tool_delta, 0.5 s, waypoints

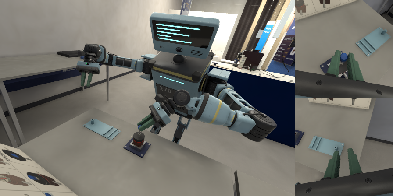R -296 289 663, 3 74 -67, -100 1 -4, 19. L 21 365 455, -74 64 -22, -28 1 96, 17. Base. Camera 486, 6 44 89, 99 -13 0

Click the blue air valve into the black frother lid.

R500500500 L493500506501502502493 B500500500
